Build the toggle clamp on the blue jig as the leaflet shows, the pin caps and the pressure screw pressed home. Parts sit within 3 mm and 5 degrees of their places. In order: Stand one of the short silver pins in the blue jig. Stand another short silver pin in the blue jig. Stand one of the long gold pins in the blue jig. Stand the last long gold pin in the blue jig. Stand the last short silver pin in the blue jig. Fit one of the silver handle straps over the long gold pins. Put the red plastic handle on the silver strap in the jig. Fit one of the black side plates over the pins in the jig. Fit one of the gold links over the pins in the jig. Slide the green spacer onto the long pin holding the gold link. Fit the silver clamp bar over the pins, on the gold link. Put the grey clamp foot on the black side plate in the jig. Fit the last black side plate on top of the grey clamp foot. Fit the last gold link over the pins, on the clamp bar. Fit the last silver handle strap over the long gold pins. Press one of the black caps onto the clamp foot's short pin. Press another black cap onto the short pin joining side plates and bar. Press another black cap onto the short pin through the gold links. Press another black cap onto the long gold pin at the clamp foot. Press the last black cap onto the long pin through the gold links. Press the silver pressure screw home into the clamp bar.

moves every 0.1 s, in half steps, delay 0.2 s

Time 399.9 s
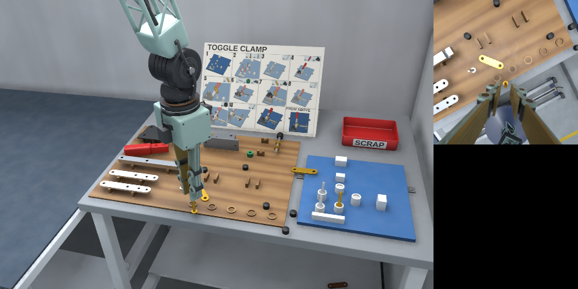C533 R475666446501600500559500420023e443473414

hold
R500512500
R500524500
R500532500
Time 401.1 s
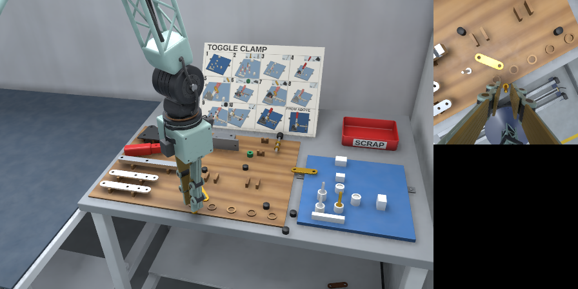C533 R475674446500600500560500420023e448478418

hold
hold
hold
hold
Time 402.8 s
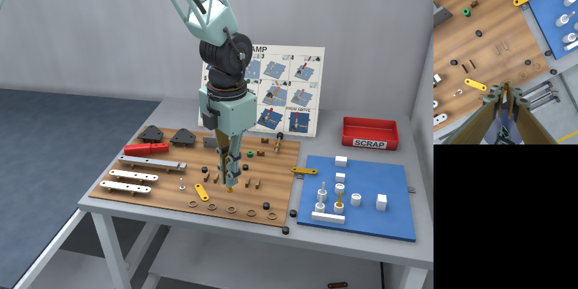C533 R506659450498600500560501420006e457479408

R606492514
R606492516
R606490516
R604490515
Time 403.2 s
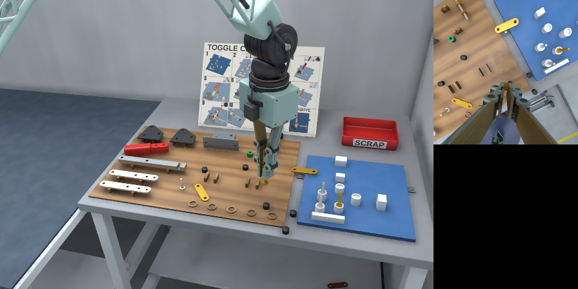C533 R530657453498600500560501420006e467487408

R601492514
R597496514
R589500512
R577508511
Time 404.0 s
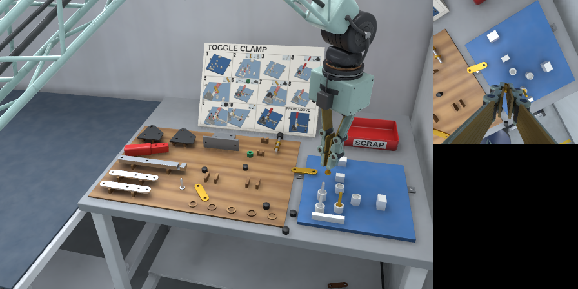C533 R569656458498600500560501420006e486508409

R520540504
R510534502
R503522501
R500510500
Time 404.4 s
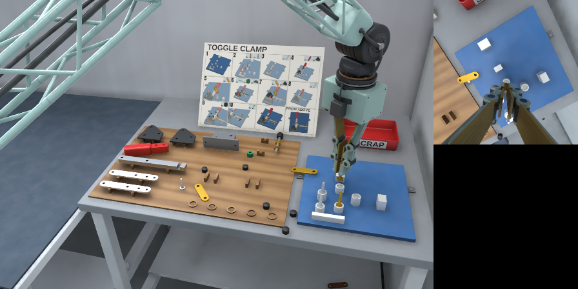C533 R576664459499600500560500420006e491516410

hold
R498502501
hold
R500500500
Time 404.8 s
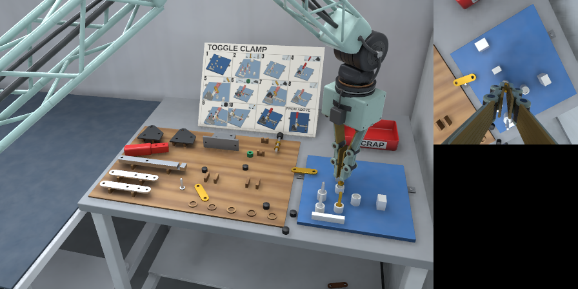C533 R576666459500600500560500420006e491516410

R500500500
R500504500
R498508501
R500508500
R500508500
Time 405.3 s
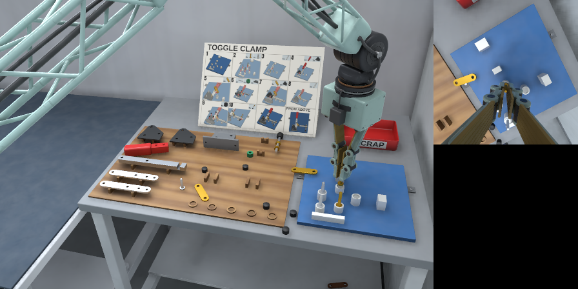C533 R576667459500600500560500420006e491516410

R499510498
R499508498
R500504500
hold
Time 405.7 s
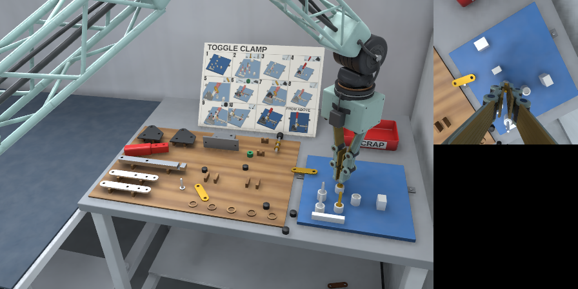C533 R575669459500600500560500420006e492517410

hold
R500500500500500500510
hold
hold
hold
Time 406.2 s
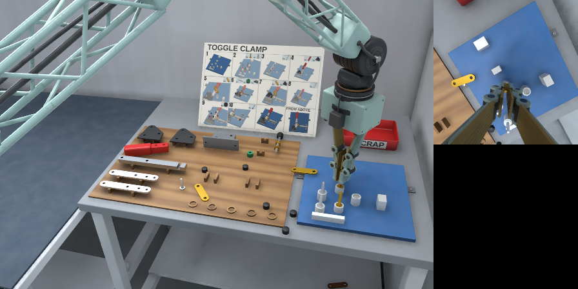C533 R576669459500600500560500420009e492517411

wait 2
R500492500
R500480500
R498466501
R496460500
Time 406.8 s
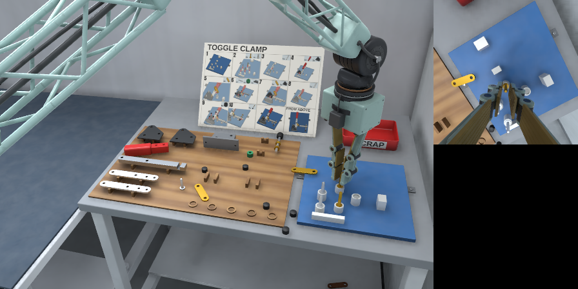C533 R576668459500600500560500420016e491516410

R481464503500500500507
R462474504
R436484507
R415490509
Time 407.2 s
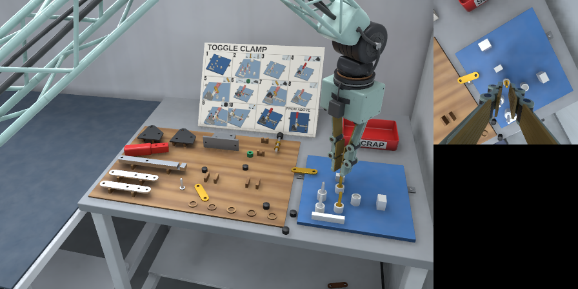C533 R573660459500600500560500420018e487509409

R403496511
R395502510
R394504511
R394506511
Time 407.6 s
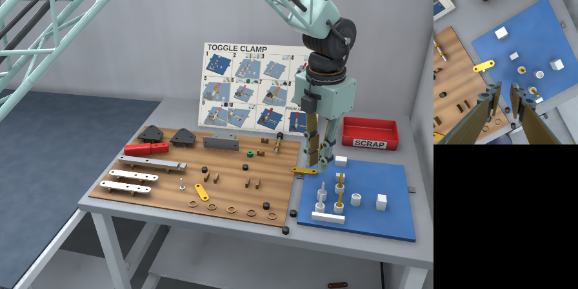C533 R553659461501600501560500420023e475497411

R394506511
R394506511
R395506510
R394506511
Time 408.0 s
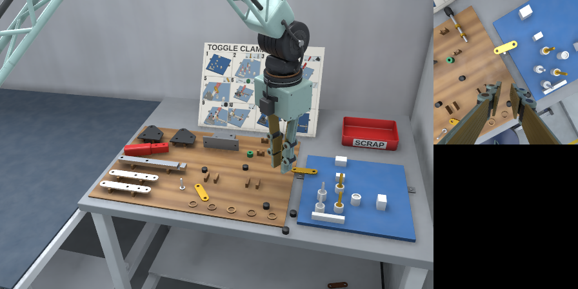C533 R530660464502600501559499420023e463488415

R396508512
R395508510
R395506510
R394506512
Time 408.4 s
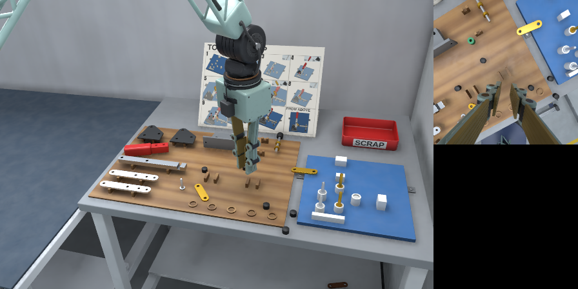C533 R507662467502600500559499420023e452482419

R398508511
R406508509
R417508508
R430512508
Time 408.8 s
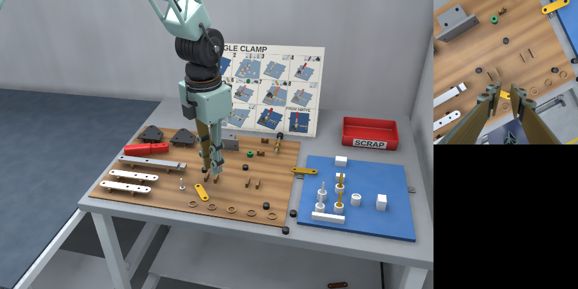C533 R484663469502600500560499420023e440477423

R443514506
R456514506
R470514504
R485514501
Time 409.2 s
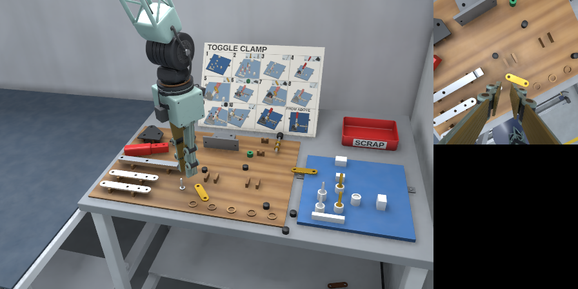C533 R469666471502600500560499420023e434477428

R494510501
hold
hold
R500500500
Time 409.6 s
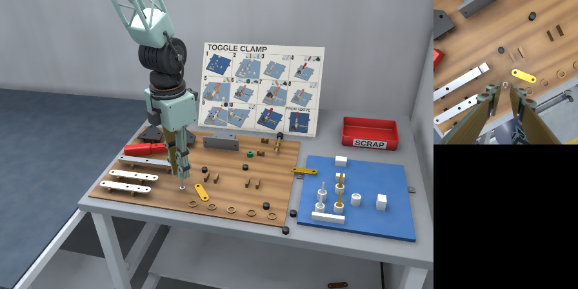C533 R466669471501600500560500420023e434478429

hold
R500506500
R500516500
R500526500
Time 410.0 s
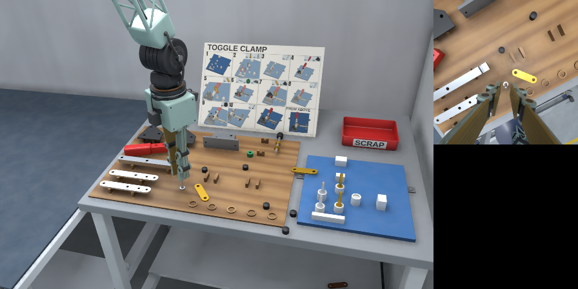C533 R466669471500600500560500420023e435478429

R500530500
R500528500
R500520500
R500510500
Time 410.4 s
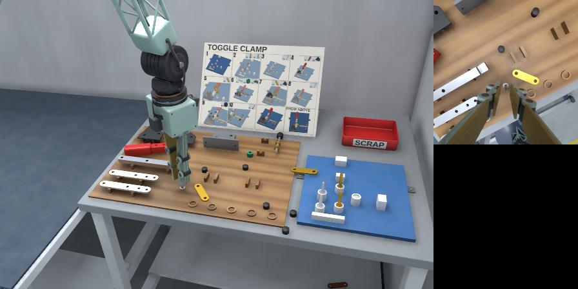C533 R466674471500600500560500420023e437483433

hold
hold
hold
R500500500500500500476
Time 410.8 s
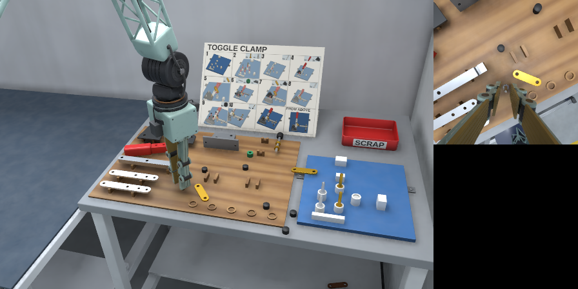C533 R466676471500600500560500420023e438484433

hold
hold
hold
hold
hold
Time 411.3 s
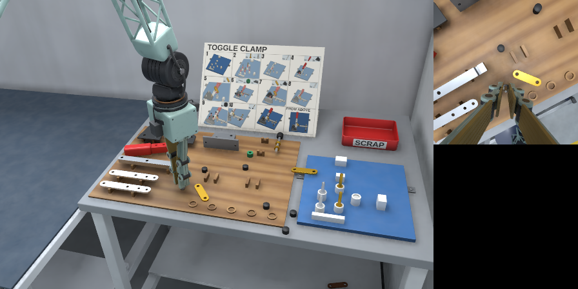C533 R466676471500600500560500420007e438484433

R500492500
R500476500
R508464498
R521458496
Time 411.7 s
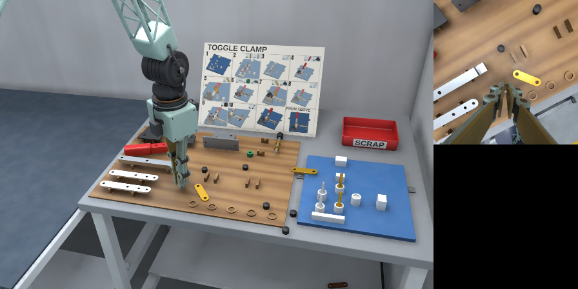C533 R466674471500600500560500420006e437482432

R537462493
R555466488498502501500
R573474486
R588482483500502500500
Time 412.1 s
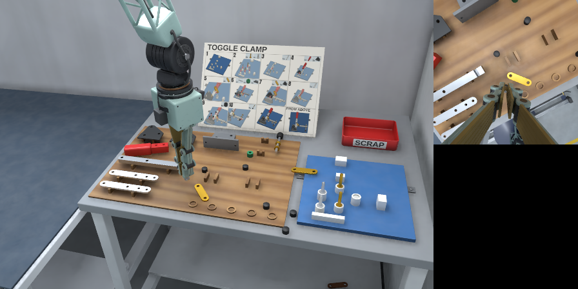C533 R473665470500600500559500419006e438477425

R597486480499504498500
R604490479499504498500
R607490478501504497500
R607492478500504496500
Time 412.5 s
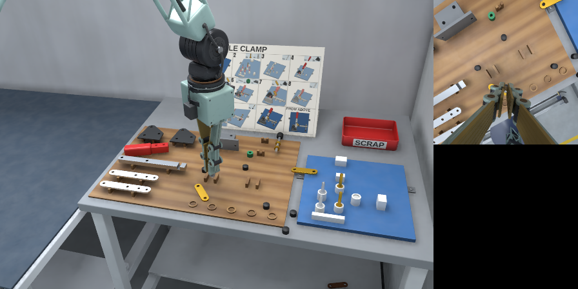C533 R494662465498600500557501418006e449480419

R607492478500504496500
R608492479498504496500
R608490479500504496500
R608492479500504496500
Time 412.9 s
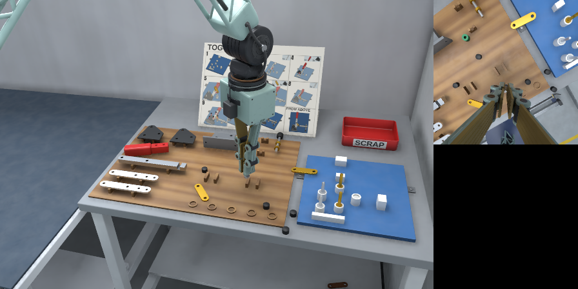C533 R518660460498600500555501416006e461485413

R607494478500504496500
R608492479500504496500
R608492479
R606492480500504496500
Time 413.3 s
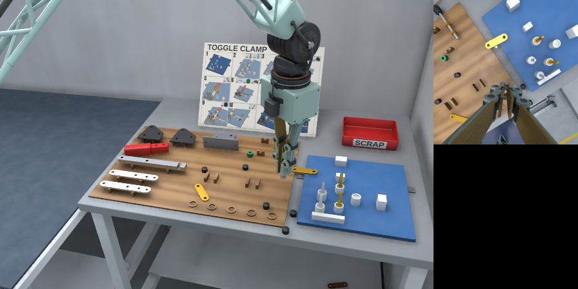C533 R542658455497600500552501415006e473492408

R605496481
R597498480500504496500
R586504484
R574510488
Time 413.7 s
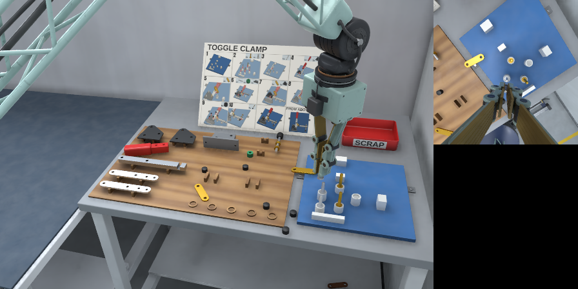C533 R565656450497600500550501413006e484502404

R562520489499502494500
R551528490
R538534495
R523538497
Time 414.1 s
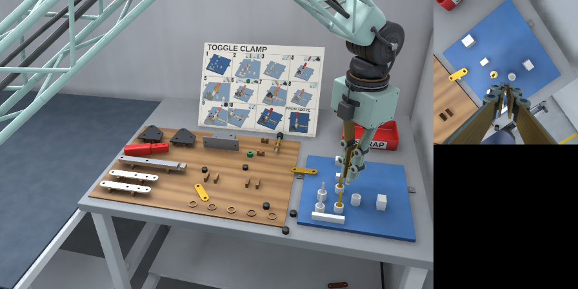C533 R579660447498600499549500413006e492512402

R513534498
R504524500
R500512500
hold
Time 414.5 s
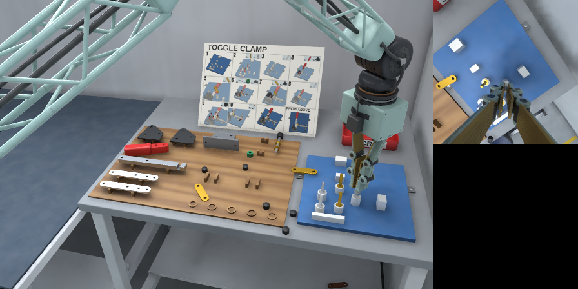C533 R583667446499600499549500413006e496517403

hold
R499500503
hold
hold
hold
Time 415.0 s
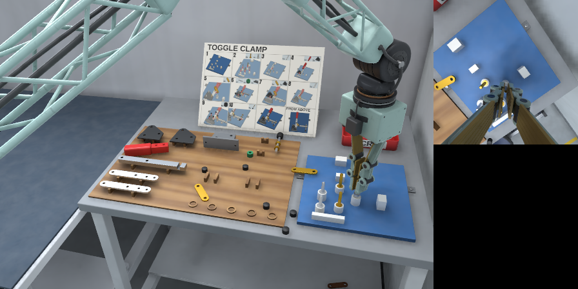C533 R583667446500600500549500413006e495517403

R500502500
R500504500
R500508500
R500510500
R500510500
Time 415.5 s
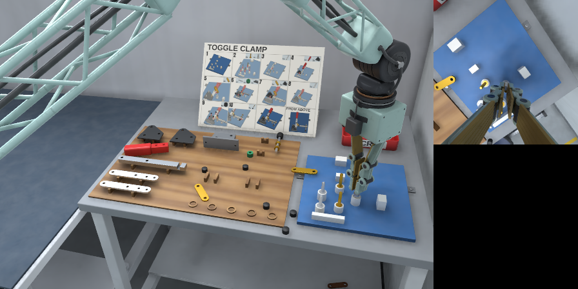C533 R583668447500600500549500413006e496517403

R500508500
hold
hold
hold
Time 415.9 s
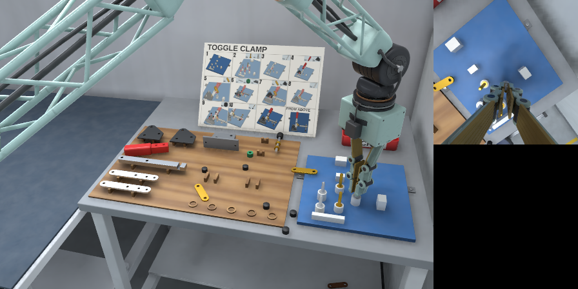C533 R583670447500600500549500413006e496518403

R500500500500502500510
hold
hold
hold
hold
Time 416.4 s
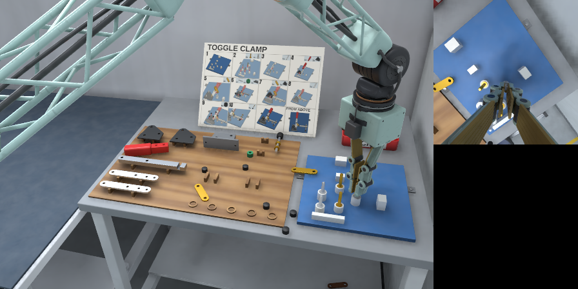C533 R583670447500600500548500412009e496518403

hold
R500492500
R500478500
R497466499
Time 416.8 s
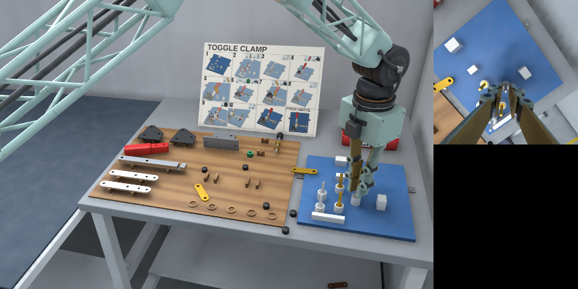C533 R583669447500600500548500412016e496518403

R494462501
R482466504500500500519
R462472510
R438482515501504502500
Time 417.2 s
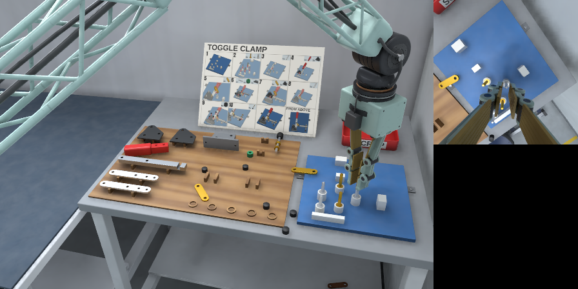C533 R581662447500600500548500412016e493512402

R416490520501508502500
R403498521498512501500
R398502524498514501500
R396504525499516503500
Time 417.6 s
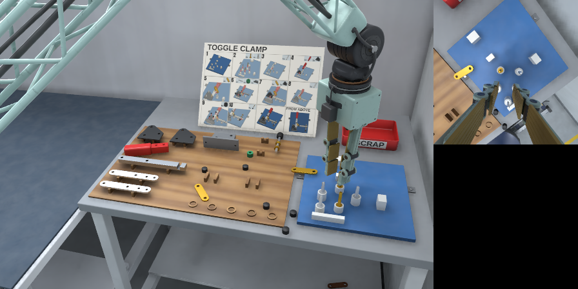C533 R564660451501600500543500410035e483501405

R395506523500516504500
R395506523500516504500
R396506525500518504500
R396506525500518504500
